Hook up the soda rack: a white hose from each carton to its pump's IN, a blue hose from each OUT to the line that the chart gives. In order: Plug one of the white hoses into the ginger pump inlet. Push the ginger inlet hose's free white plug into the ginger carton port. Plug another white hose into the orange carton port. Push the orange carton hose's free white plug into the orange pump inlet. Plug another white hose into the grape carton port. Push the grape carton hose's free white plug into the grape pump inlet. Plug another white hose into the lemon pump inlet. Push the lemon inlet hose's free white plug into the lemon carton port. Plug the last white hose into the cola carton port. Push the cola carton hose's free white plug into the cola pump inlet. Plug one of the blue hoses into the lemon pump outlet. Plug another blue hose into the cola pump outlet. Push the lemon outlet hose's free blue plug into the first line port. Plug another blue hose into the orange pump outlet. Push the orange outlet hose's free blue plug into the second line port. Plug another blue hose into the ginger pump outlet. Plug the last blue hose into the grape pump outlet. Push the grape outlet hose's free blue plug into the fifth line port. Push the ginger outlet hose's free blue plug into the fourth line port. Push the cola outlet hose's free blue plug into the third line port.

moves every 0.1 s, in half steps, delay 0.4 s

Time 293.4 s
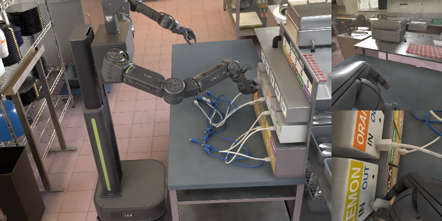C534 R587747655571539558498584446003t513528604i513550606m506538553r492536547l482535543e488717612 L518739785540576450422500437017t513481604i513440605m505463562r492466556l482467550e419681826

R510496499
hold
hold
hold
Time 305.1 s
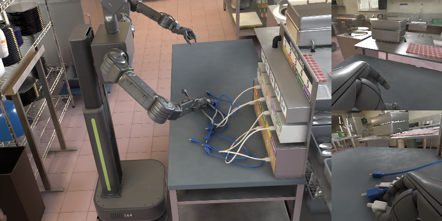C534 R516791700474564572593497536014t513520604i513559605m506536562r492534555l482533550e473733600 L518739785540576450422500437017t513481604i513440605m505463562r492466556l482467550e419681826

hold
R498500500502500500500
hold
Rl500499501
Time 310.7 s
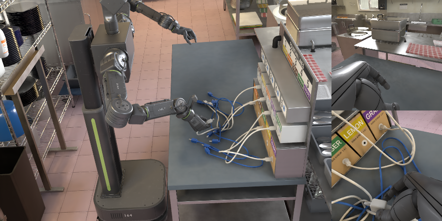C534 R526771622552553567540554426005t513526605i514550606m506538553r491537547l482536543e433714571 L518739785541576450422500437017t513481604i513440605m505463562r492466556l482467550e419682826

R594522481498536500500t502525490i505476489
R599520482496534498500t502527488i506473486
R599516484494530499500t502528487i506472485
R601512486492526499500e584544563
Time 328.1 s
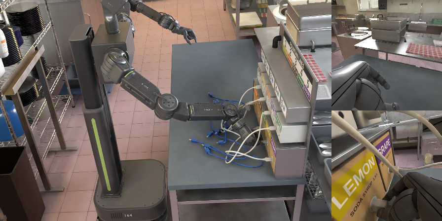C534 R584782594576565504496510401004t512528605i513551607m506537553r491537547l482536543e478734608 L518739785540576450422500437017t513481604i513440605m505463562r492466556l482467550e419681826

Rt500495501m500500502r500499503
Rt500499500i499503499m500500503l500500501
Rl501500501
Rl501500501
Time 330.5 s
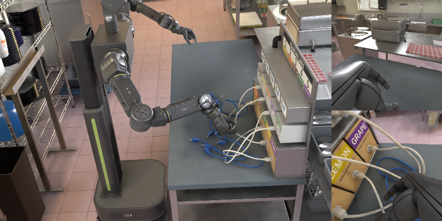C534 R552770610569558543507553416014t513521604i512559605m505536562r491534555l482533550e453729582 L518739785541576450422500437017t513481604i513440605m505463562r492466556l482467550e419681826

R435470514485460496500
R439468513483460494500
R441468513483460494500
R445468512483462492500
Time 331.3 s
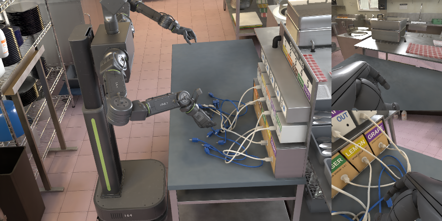C534 R529761615552562559542542419015t513520604i512559605m505536562r491534555l482533550e434711570 L518739785540576450422500437017t513481604i513440605m505463562r492466556l482467550e419681826

R476476517484464482500
R478478517484464482500
R478478515484466482500
R478478515484466482500
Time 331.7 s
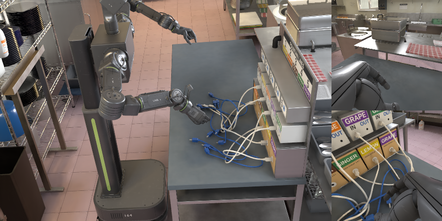C534 R523756617544565562560530426015t513520604i512559605m505536562r491534555l482533550e428702569 L518739785541576450422500437017t513481604i513440605m505463562r492466556l482467550e419682826

R478478515484466480500
R479478512486468482500
R481480512486470484500
R483484510488476487500
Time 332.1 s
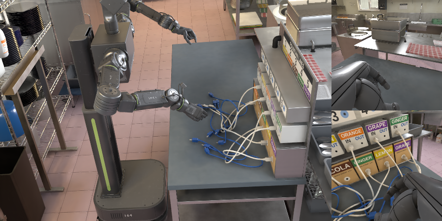C534 R519753619538566564576517437015t513520604i512559605m505536562r491534555l482533550e425696568 L518739785540576450422500437017t513481604i513440605m505463562r492466556l482467550e419682826

R487486510491480489500
hold
R495494505
hold
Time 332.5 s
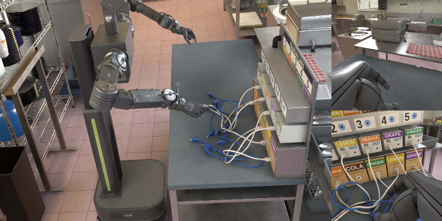C534 R516750622534568565586504450015t513520604i512559605m505536562r491534555l482533550e422691568 L518739785541576450422500437017t513481604i513440605m505463562r492466556l482467550e419682826

hold
hold
hold
hold
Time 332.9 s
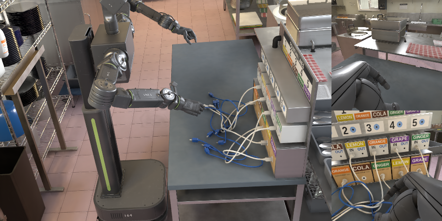C534 R515748623532569565590500456015t513520604i512559605m505536562r491534555l482533550e421689569 L518739785540576450422500437017t513481604i513440605m505463562r492466556l482467550e419682826

hold
R498498500
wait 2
B500502500
B500512500
B501527500
B501542500
B501551500
B500554500
B500551500
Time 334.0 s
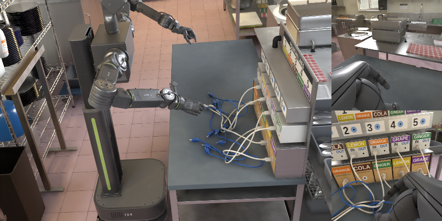C534 R515749626532569565590500456015t513520604i512559605m505536562r491534555l482533550e421689574 L518738788541577450422500437017t513481604i513440605m505463562r492466556l482467550e419682831

B500543499
B501530499
B500514500
hold
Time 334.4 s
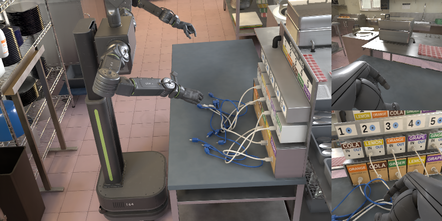C534 R516748648532569564590499456015t513520604i512559605m505536562r491534555l482533550e422690590 L519739810540576449422500437017t513481604i513440605m505463562r492466556l482467550e420681847

hold
hold
hold
hold
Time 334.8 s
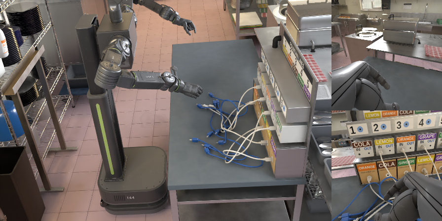C534 R516748658532569564590499456015t513520604i512559605m505536562r491534555l482533550e422689604 L519739821540576449422500437017t513481604i513440605m505463562r492466556l482467550e420682861

hold
hold
hold
R500504504500494500500
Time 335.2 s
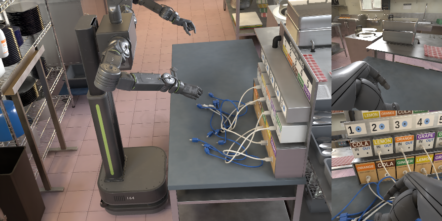C534 R516748657532569565590500456015t513520604i512559605m505536562r491534555l482533550e422689603 L519739819540576450422500437017t513481604i513440605m505463562r492466556l482467550e420682860

R506510513498486500500
R513520525498474500500
R518528534498466500500
R521534538498460500500
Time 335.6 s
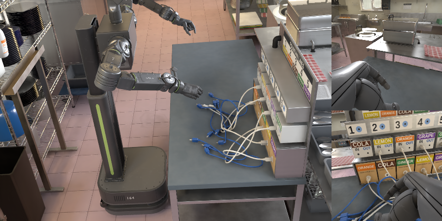C534 R516748657532569565590500456015t513520604i512559605m505536562r491534555l482533550e422689603 L519739819540576450422500437017t513481604i513440605m505463562r492466556l482467550e420682860

R523536540498460498500i500499500
R521534540498458498500t500501500
R517534542498456498500
R518534546498454498500
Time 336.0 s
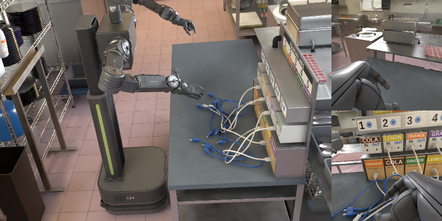C534 R518752661522570568595500469015t513520604i512559605m505536562r491534555l482533550e425693603 L519739820540576450422500437017t513481604i513440605m505463562r492466556l482467550e420682860

R518534548498454498500t500499500i500499500
R520534546498454498500t500500501
R522534546496456498500
R522534546496456498500t500501500
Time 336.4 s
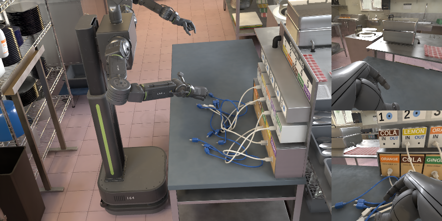C534 R521758668507571570600500491014t513521604i512558605m505536562r491534555l482533550e430708604 L519739819540576450422500437017t513481604i513440605m505463562r492466556l482467550e420682860

R520536546496456498500
R517544544498456498500
R513556541498458500500
R506570536496460500500
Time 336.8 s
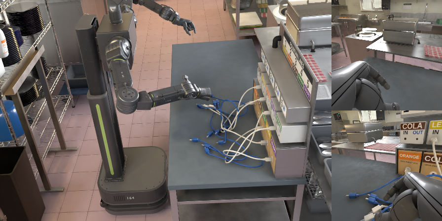C534 R524764676488572568598499519014t513521605i512558605m505536562r491534555l482533550e439726610 L519739819540576450422500437017t513481604i513440605m505463562r492466556l482467550e420682860

R499576528496466498500
R494570521498472498500
R491556513498480498500
R493536507
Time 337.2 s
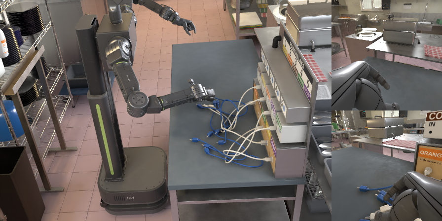C534 R526771681474573563592499539013t513521604i512558605m505536562r491534555l482533550e446734616 L519739820540576450422500437017t513481604i513440605m505463562r492466556l482467550e420681860

R496520502498494500500
hold
hold
hold
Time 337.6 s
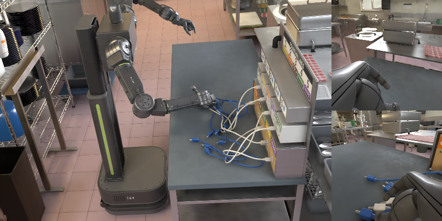C534 R526782684465574558585500552013t513521604i512558605m505536562r491534555l482533550e452741623 L519739820540576450422500437017t513481604i513440605m505463562r492466556l482467550e420681860

hold
R493498505500500498500
R487498514498500498500
R479498525498500496500
R474500533496500496500
R472502536495500495500
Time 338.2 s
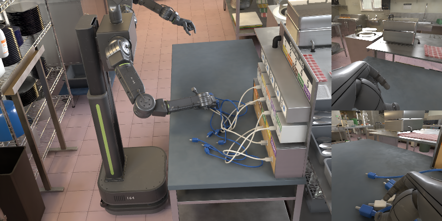C534 R526784685464574556584500554013t513521604i512558605m505536562r491534555l482533550e453742625 L519739820540576450422500437017t513481604i513440605m505463562r492466556l482467550e420681860

R472506538494498497500
R476512533496498496500
R481518528496498496500
R486522520
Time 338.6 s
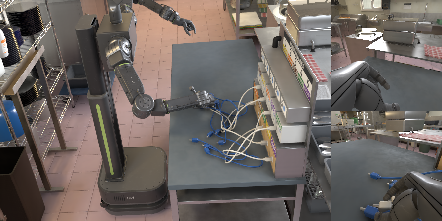C534 R523784688465576555584500554013t513521604i512558605m505536562r491534555l482533550e451742624 L519739820540576450422500437017t513481604i513440605m505463562r492466556l482467550e420681860

R491526513
R495524507
R496520502
R498512500
